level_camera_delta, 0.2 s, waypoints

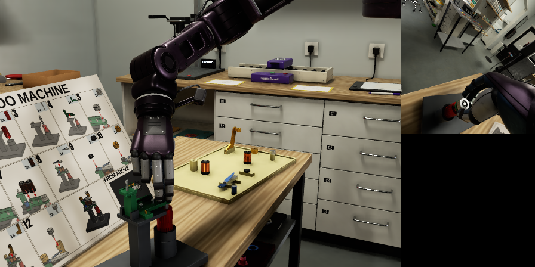R -59 273 650, 0 100 1, 7 1 -100, 23, tips 12 22 105, 20 58 106, 6 57 105, -8 34 55, -18 32 50. Base. Camera 402, 0 27 96, 100 0 0

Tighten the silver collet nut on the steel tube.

R501500500500499500495t501502500i500496500m500498500r500500501l500500501 B500500500
